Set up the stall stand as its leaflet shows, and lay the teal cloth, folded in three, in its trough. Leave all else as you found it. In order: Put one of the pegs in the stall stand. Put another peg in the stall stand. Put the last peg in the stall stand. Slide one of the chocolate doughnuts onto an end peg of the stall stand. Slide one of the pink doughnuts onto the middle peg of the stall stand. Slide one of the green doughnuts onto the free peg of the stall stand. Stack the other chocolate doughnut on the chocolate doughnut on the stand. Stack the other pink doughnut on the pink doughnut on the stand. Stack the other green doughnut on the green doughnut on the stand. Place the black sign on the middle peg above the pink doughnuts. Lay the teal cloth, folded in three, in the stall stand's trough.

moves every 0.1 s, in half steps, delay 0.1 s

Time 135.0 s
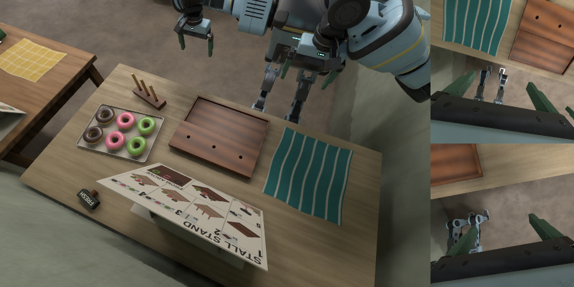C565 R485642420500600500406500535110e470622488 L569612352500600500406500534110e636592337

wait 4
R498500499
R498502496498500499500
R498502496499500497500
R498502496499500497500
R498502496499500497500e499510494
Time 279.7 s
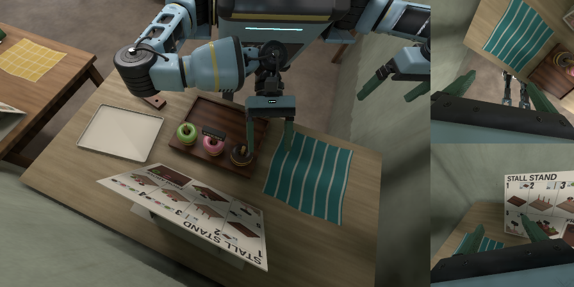C565 R536610295501547412400500499080e458587338 L610599326499600500400499504110e672579356

R511520495513488506500 L497524469500484500500e497490501
R513524492516484509496 L494530459500480500493e497486501
R516530491519480511500 L493536454500476500500e493490495
R517528490519478511496 L494536449499474502493e488494489
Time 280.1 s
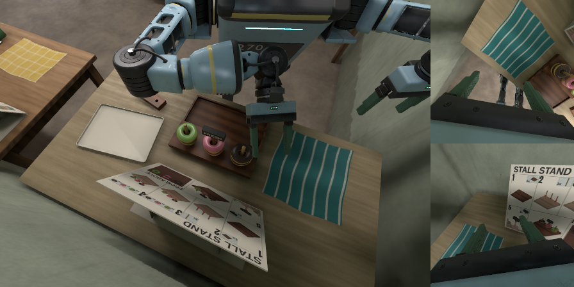C565 R539615293507556417401495488072e457588339 L609605319500600501400500491095e671578355

R518532491522478510500 L495540448500474500500e487502486
R519534494522478510497 L496544449498474499493
R519534494522478510500 L495544451498474499500
R519528494521478512496 L494540449499474502493
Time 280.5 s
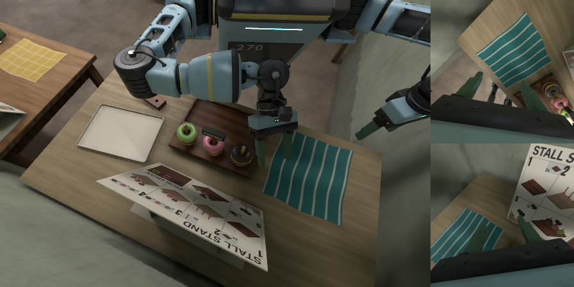C565 R543622292515569430405490470065e457589338 L608614308500600500404500471081e669578352

R518530495521478512500 L493544447499474502500
R518530495522478510497 L496546446500474500493
R515530493522478510500 L496546446498474499500
R515530493521478512496 L493546447498472499493
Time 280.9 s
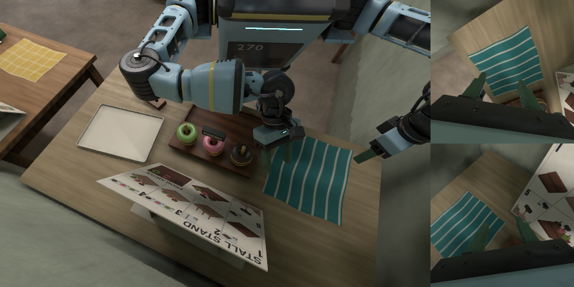C565 R547629290519581445412489453058e460589337 L607624296499600501412500452067e664582347

R516530494521478512500 L493544447500472500500
R516530494522480510496 L493540447499474502493
R515528496522480510500 L493542447497474501500
R515528496521478512497 L494542449498474499494
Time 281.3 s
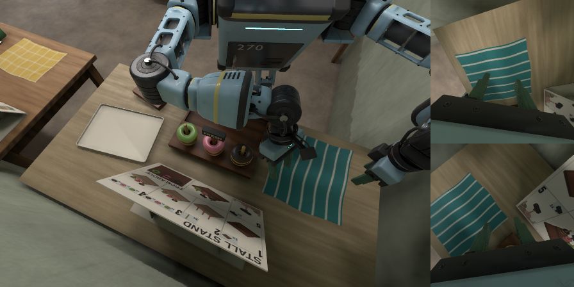C565 R550635289519591463422491438050e466591336 L605634284499600500424500435053e657586342

R513528495521478512500 L493544454500474500500
R512530494521478512497 L492546455499476502496
R513534492521478512500 L492550458498478499500e465516481
R515542493518478513500e554510496 L493552464498478499500e468516483
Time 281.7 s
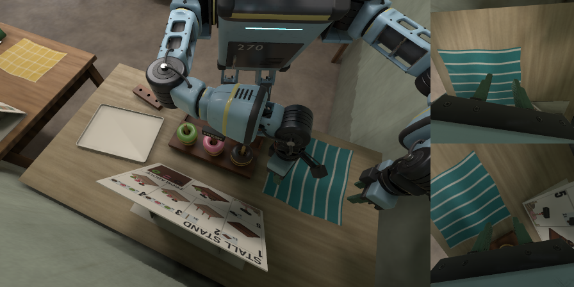C565 R553642288515597481435495424044e475593334 L604644274499600500438500422043e650591337

R515556493515478513500e558516497 L493556471500480500500
R516566491514480512500e560526501 L495560475500484500500
R514574490509484511500e557534503 L498566479498486499500
R512572489505486511503e555532504 L498564482497486501503
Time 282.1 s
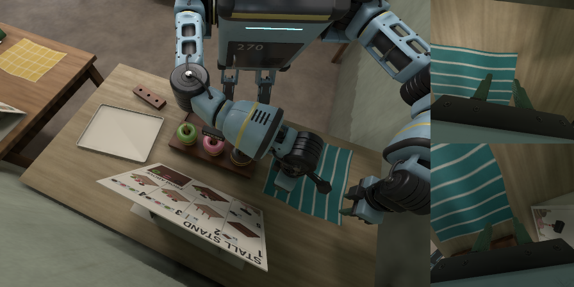C565 R556655286508600495448500415044e487597334 L602657268500600500449500414043e642596334

R511568491506486509500 L497560486499488502500
R510558492504488508495 L499550487500490500496
R506546495501492506500 L497540491498494499500
R504532498501494503500 L497530493498494499500
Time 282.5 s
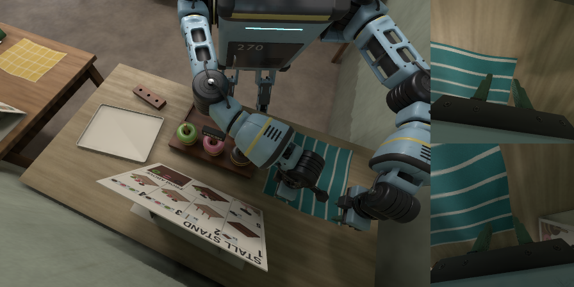C565 R559669284501600499456500410042e499604335 L602669265500600500457500410042e637602332

R501516498501496503500 L498516496
hold
hold
hold
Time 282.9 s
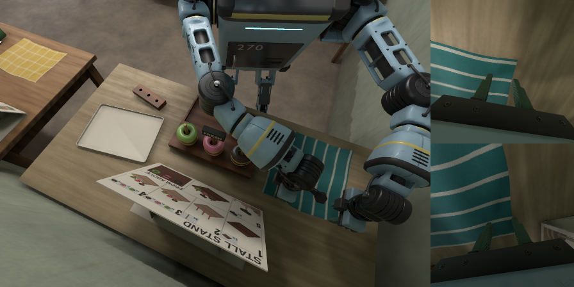C565 R559672284500600500459500409042e503607336 L602672264500600500459500409042e635604332

hold
R500502500 L500502500
R500506500 L500506500
R500510500 L502510501
R501512498 L502512501
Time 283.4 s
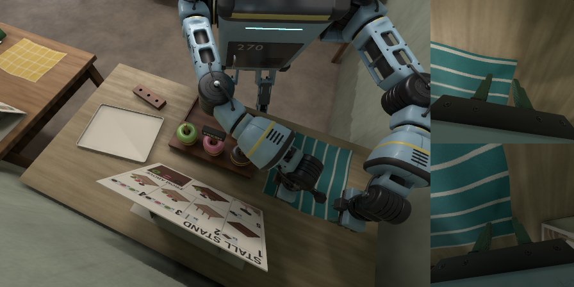C565 R559673284500600500458500409042e503607336 L602673264500600500459500409042e635605332

R501512498 L500512500
R500514500 L500514500
R500514500 L499514502
R500512500 L501512503
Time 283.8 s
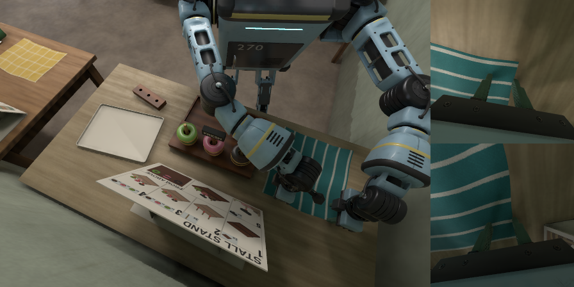C565 R559676284500600500458500409042e504609337 L602676264500600500459500409042e635606332

R500510500 L499508502
R500508500 L500506500
L500504500
hold
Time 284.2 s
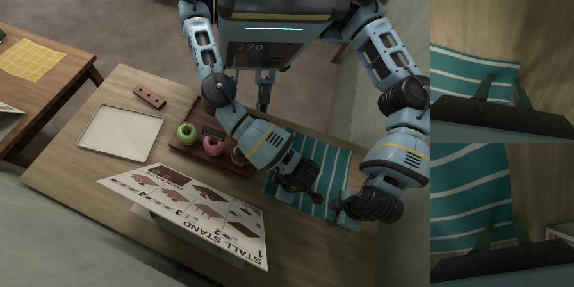C565 R559677284500600499458499409042e505610337 L602677265500600499459499409042e635607332

hold
R501504503500500500495 L501504503500500500495
R499504504 L501504506
R501504506500500500493 L504504505502500501495
L504504505
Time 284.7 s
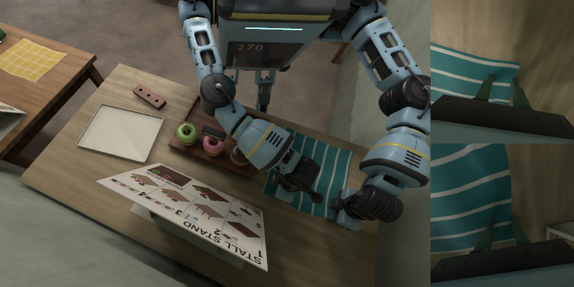C565 R559677284500600499459499409033e504610337 L602677265500600499459499409033e636607333

R502506504501500498495 L504504505500500500495
R501506506 L504504505
R503504507502500501495 L504504505501500498496
R504504508 L505504503501500498493
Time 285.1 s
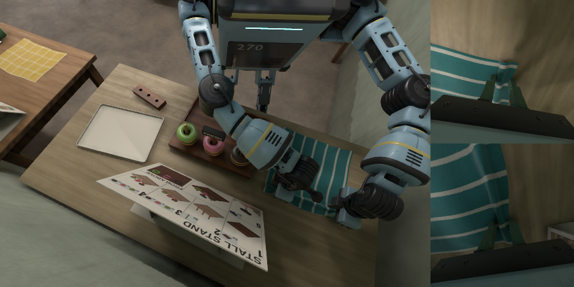C565 R559677285501600499459499409028e503610337 L602677266499600499459499409027e637607333

R503504507500500500495 L505504503500500500495
R503506507 L505504506500500500493
R501506506500500500496 L505504506
R503504507503500499493 L504504505500500500496
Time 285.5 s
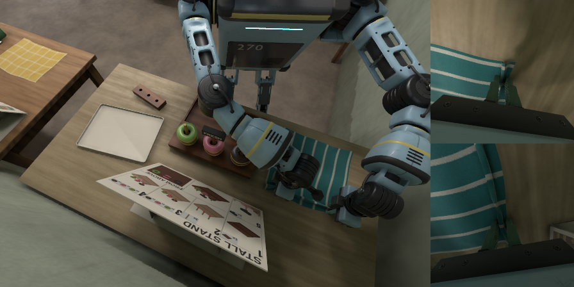C565 R560677286500600499459499409018e502610337 L603677267499600499459499409014e639607333

R503504507503500499495 L504504505
R503506507502500501496 L504504505501500498497
R503504507 L504504505
R503504507 L504504505502500501504
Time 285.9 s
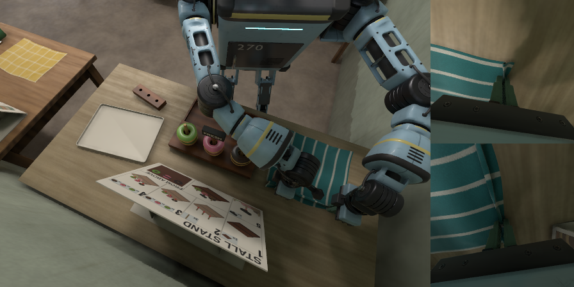C565 R560677287500600499459500409008e502610337 L603677268500600499458499409003e640607334

hold
hold
hold
R499504502500500500497 L502504501501500498497
